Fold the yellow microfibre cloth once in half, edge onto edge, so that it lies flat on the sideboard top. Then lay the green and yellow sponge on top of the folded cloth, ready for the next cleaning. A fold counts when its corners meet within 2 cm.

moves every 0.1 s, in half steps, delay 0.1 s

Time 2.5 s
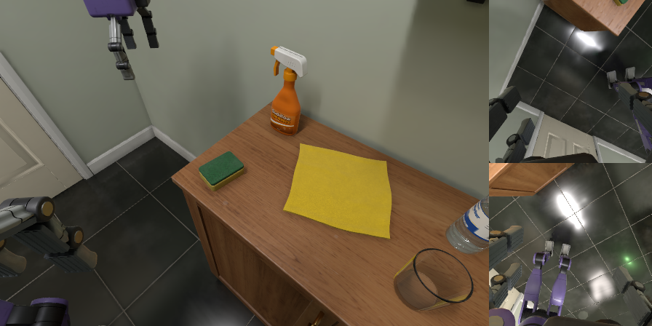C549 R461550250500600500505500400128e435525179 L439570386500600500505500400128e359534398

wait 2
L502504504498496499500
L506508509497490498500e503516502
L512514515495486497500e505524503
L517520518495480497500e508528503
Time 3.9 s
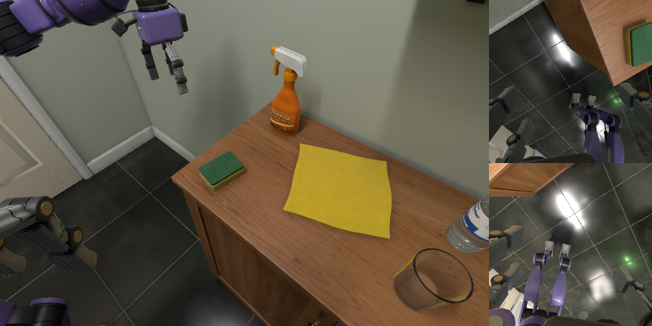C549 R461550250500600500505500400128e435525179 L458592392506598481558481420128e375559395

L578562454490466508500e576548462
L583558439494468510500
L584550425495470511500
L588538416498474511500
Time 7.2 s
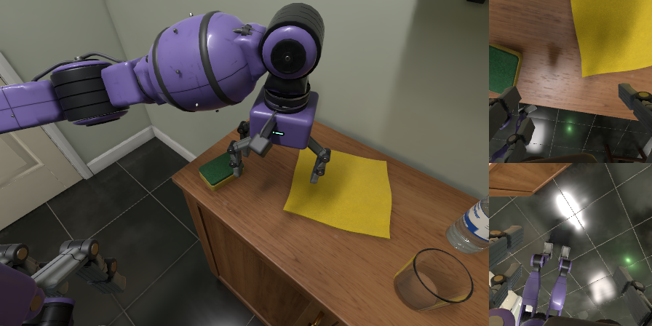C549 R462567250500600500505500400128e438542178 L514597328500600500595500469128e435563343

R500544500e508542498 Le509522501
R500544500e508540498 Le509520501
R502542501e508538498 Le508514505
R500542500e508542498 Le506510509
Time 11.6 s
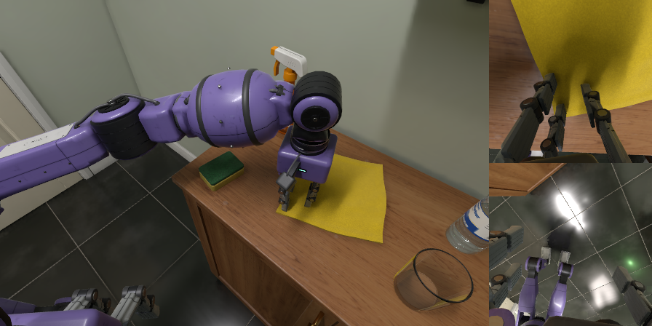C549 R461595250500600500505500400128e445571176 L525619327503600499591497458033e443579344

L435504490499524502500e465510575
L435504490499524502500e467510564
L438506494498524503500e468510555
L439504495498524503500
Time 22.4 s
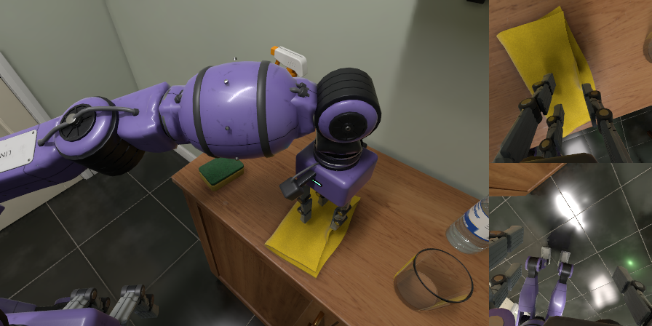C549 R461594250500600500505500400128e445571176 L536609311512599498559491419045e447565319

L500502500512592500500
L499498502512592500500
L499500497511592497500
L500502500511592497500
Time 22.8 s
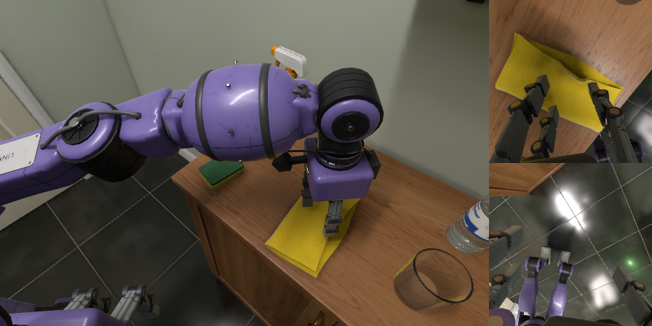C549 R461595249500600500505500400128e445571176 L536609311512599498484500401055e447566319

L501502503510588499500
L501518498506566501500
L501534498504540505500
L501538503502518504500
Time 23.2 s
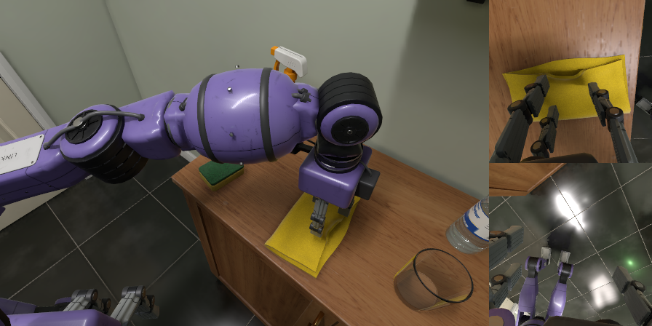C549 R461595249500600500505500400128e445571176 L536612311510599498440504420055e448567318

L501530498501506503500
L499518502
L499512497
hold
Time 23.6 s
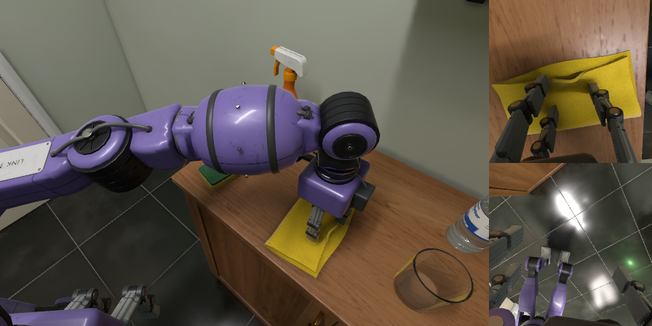C549 R461595250500600500505500400128e445571176 L536618311508600498436503423055e449571318

L501502503
L500500500
hold
hold
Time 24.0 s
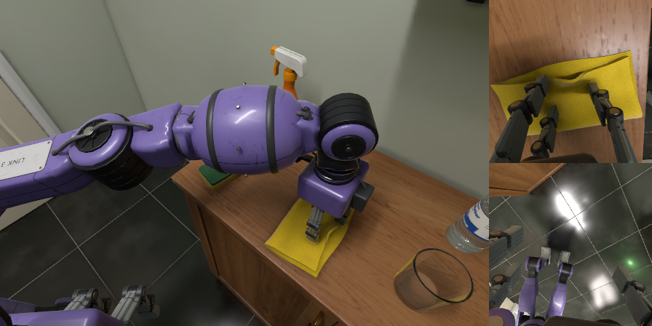C549 R461595250500600500505500400128e445571176 L536618311508600498436503423055e449571318

L500504500499500502523e501500479
L502506501e500504474
Le500504486
L500506500
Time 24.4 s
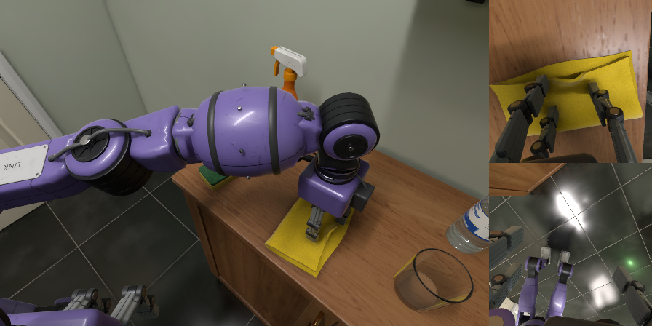C549 R461595250500600500505500400128e445571176 L536618312508600497436503423055e449572315

hold
hold
hold
hold
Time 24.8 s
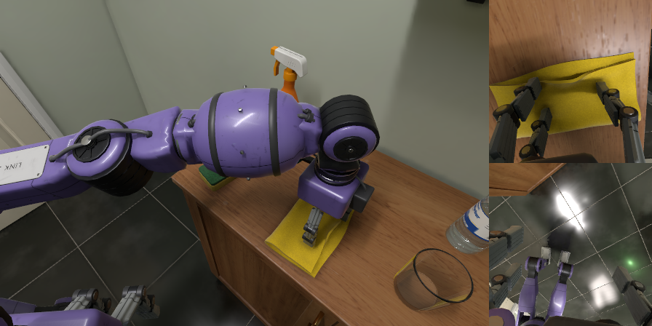C549 R461595250500600500505500400128e445571176 L536619311507600497436503423078e449572315

L502478501499500497500
L499458502500498493500
L484456511499484494500
L465468525497472498504
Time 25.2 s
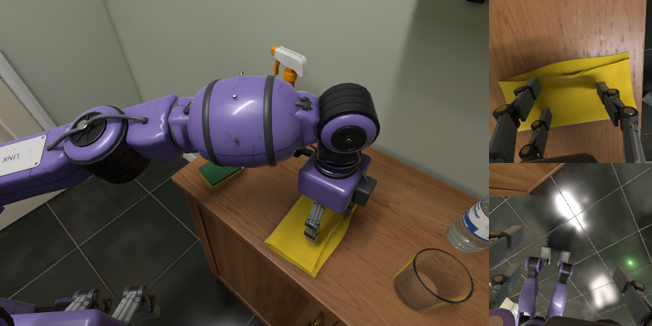C549 R462595250500600500505500400128e445571176 L536613312510599498438505422078e448569319

L455476531494466501500
L448478534496464502506
L446476537496464502500
L445478539496466502508
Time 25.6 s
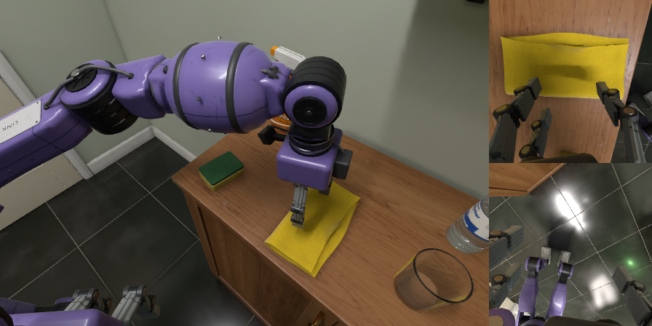C549 R461595250500600500505500400128e445571176 L525607319511599498463503407084e438561344

L445482539495466504500
L446484537495464504500
L445484539496464502500e455482557
L445486539496466502500
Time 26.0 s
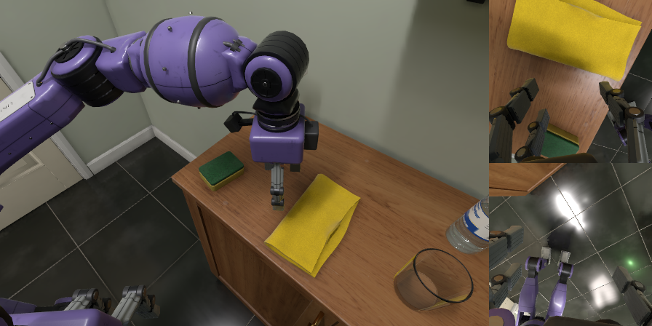C549 R461595250500600500505500400128e445571176 L514603327511599498486500401086e431558355

L443486538495466504500
L445490539495464504503
L445490539496464502500
L443492538498466503500
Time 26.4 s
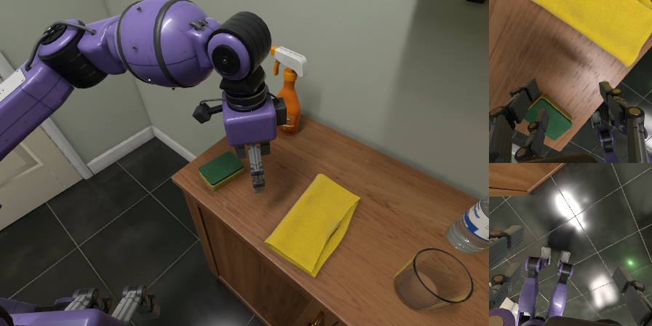C549 R462595250500600500505500400128e445571176 L502601335510599498512497401086e421556367

L443494538498466503500
L446496537496466502500
L450500535496466502500
L454504532496466502500
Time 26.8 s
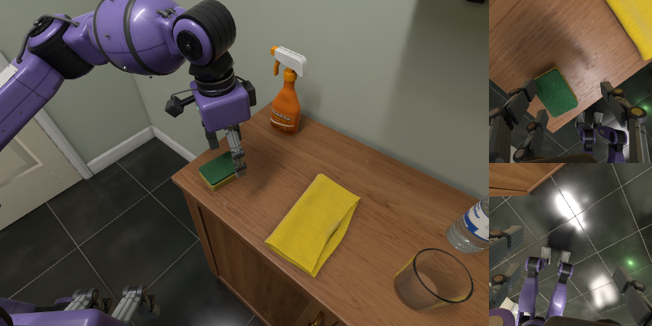C549 R461595250500600500505500400128e445571176 L489600344510599499541495409089e408558378

L462506526496466502500
L473508521496468502500
L485506512498480503500
hold
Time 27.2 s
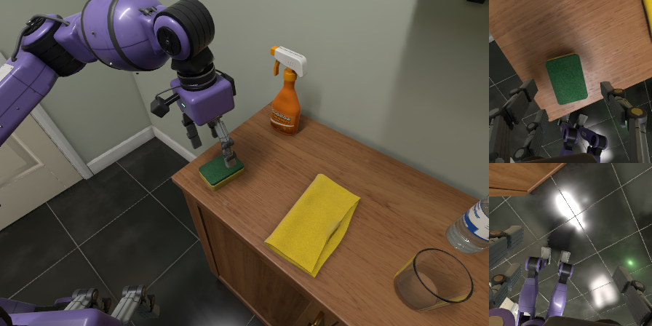C549 R461595250500600500505500400128e445571176 L483601348509600499560493420089e402559383

hold
hold
L500518500
L499538502
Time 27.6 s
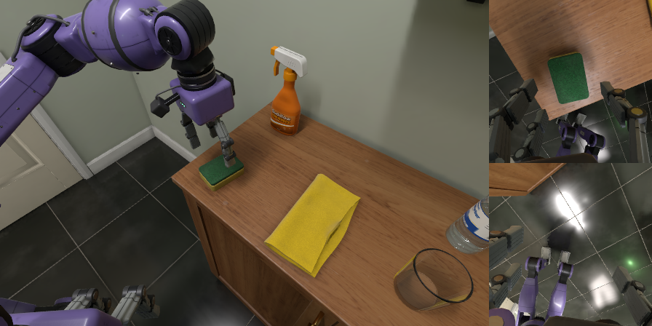C549 R461595250500600500505500400128e445571176 L483602348509600499560494420089e402560383

L501550503
L502552501
L500546500
L499536502500500500465
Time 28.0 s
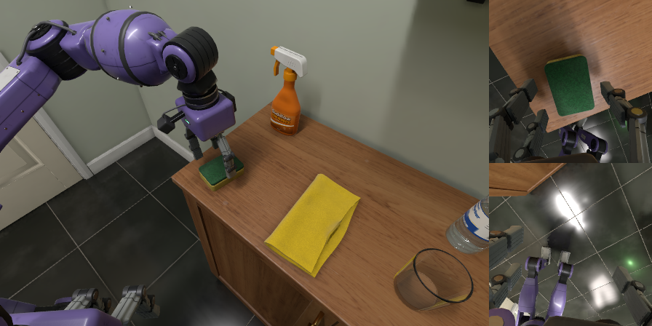C549 R461595250500600500505500400128e445571176 L483613349508600499560494420089e402563384

L500526500
L500518500
hold
hold
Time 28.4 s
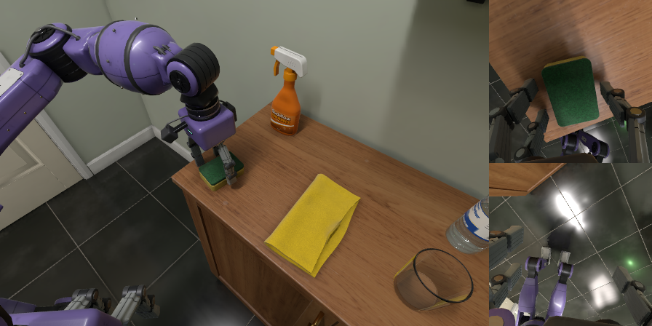C549 R461595250500600500505500400128e445571176 L483617349508600499560494420076e401564385

hold
hold
L500502500500500500497
hold
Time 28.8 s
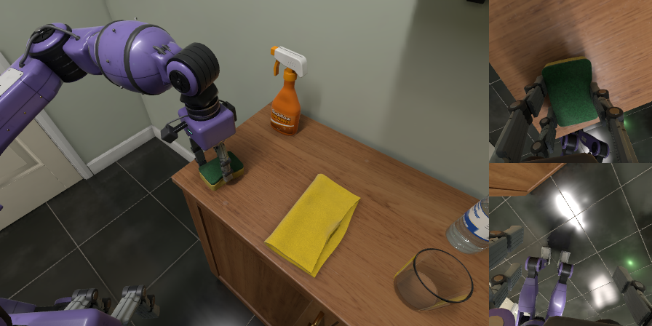C549 R461595250500600500505500400128e445571176 L483617349508600499560494420054e401564385

hold
L500484500
L501464498
L510446492
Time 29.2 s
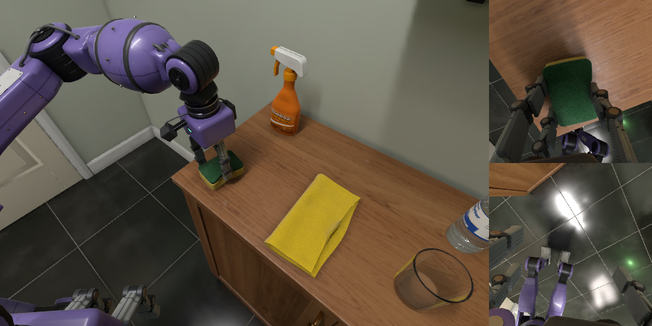C549 R462595250500600500505500400128e445571176 L483615349508600499560494420054e401564385

L516442486
L514462490
hold
hold
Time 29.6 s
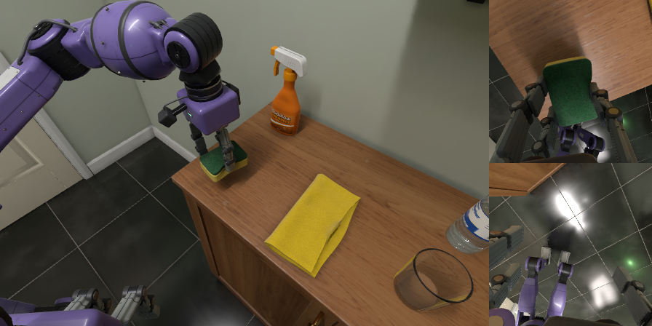C549 R461595250500600500505500400128e445571176 L485605347508600499560494420054e405561382

L499500502
L504498498500498500500
L525494483500496500500
L547492466500494500500e544484464
L565490453500492500500e559480447
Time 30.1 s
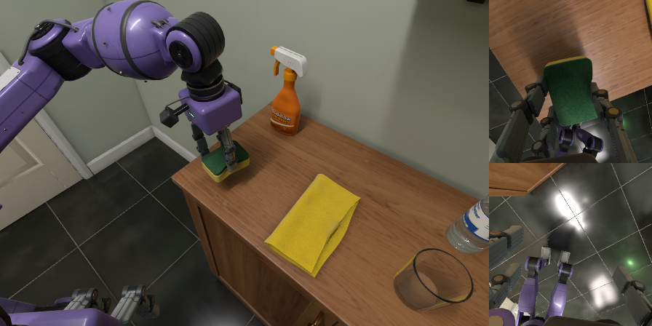C549 R461594250500600500505500400128e445571176 L487605345508600499561494421054e407561380

L574488445501490498500
L578492443501490498500
L578496443501492498500
L578500443501492498500
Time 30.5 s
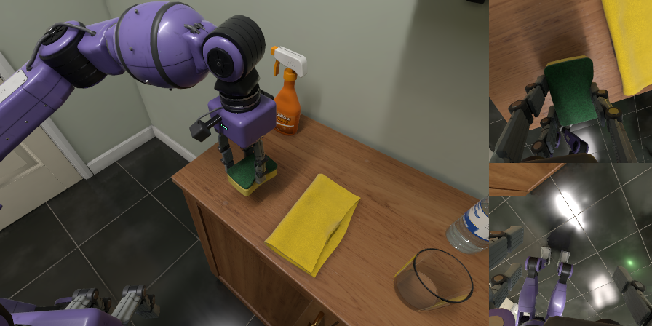C549 R461595250500600500505500400128e445571176 L505602333508600499567494426054e425557363

L579504441499490497500
L578512443499490497500e562506404
L576518446501492498500e556512396
L569524451501492498500e548522398
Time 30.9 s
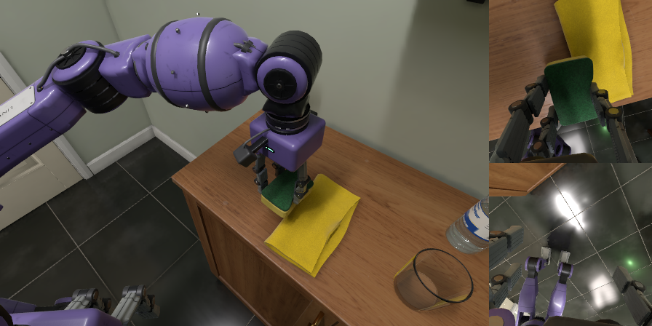C549 R461595250500600500505500400128e445571176 L522604321508600500572494431054e439559341

L559532459501492498500e539530404
L541536472502492497500
L528538482502492497500
L516528493499494497500
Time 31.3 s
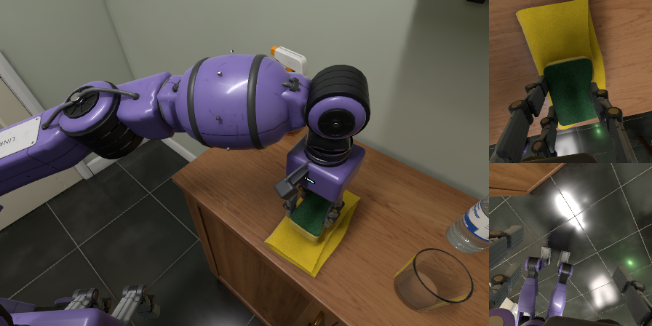C549 R462595250500600500505500400128e445571176 L533611313508600501576494435054e446566324

L507520497
hold
L500502500
hold
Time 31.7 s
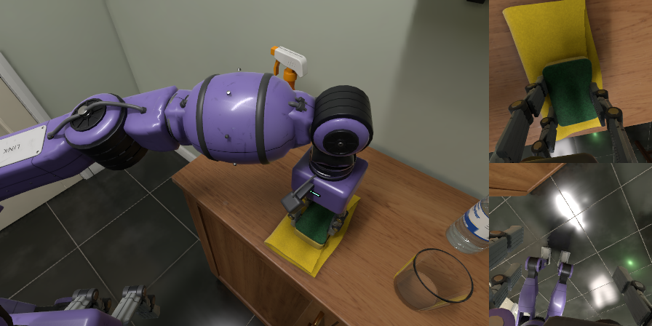C549 R461595250500600500505500400128e445571176 L534614312509600500577493436054e446567325

hold
L500500500500500500526
hold
L500498500
hold
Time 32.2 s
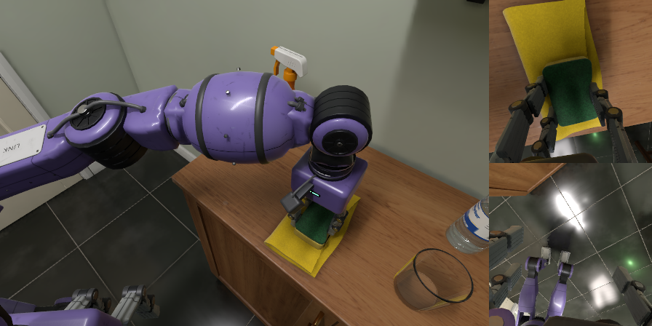C549 R461595250500600500505500400128e445571176 L534614312509600500577493436054e446567325

hold
hold
hold
hold
L500486500
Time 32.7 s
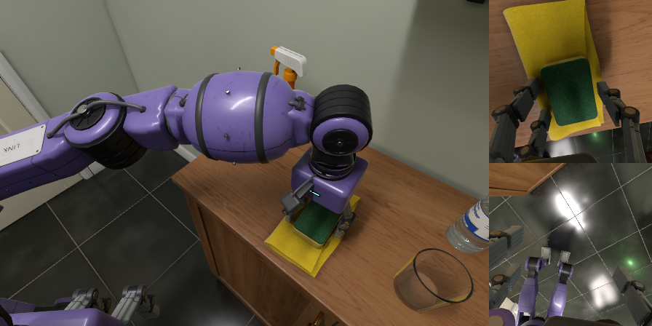C549 R461595250500600500505500400128e445571176 L534614312509600500577493436080e446567325

L497470501
L491454499
L482444498
L469436500
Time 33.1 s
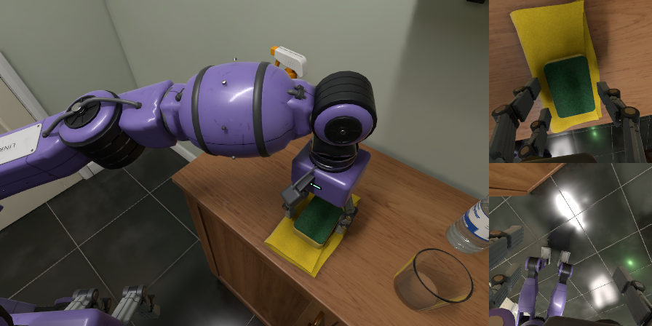C549 R461595250500600500505500400128e445571176 L533607312509600500577493436080e445562324

L455434500e474450550
L444442503
L438454501
L441468501
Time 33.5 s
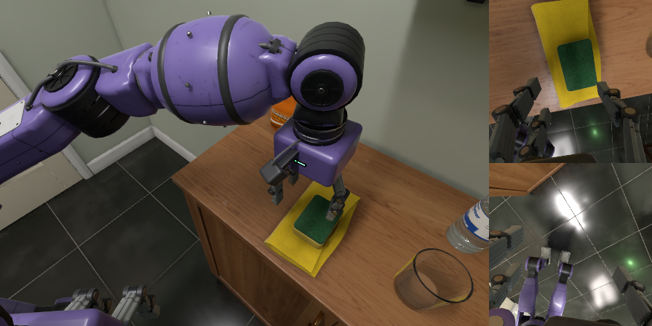C549 R461595250500600500505500400128e445571176 L523593312510600501577493436080e438553338

L451480500
L471490498
hold
hold
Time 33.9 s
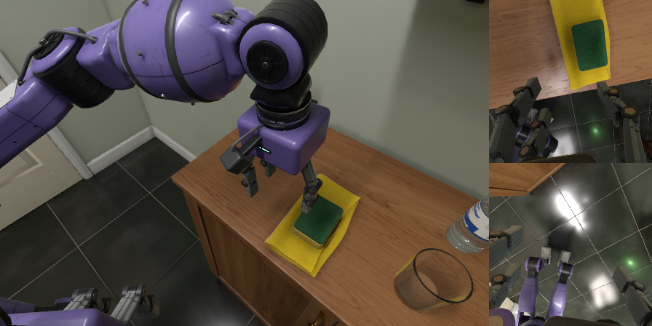C549 R461595250500600500505500400128e445571176 L514589312510600501577493436080e434551344

hold
hold
hold
hold
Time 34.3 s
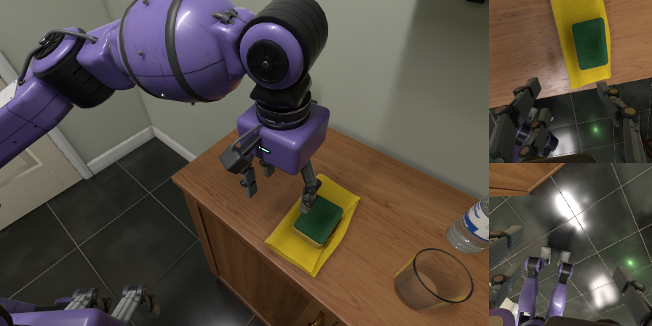C549 R461595250500600500505500400128e445571176 L514589312509600500577493436080e434551344

hold
hold
hold
hold
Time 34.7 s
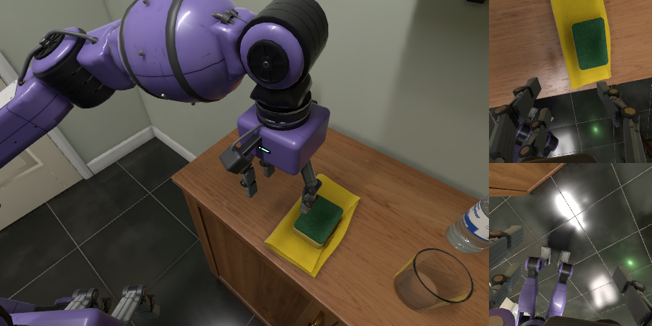C549 R461595250500600500505500400128e445571176 L514589312509600500577493436080e434551344

hold
hold
hold
hold
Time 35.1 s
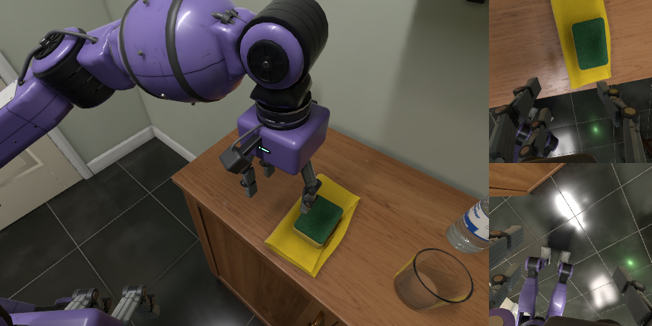C549 R461595250500600500505500400128e445571176 L514589312509600500577493436080e434551344

done
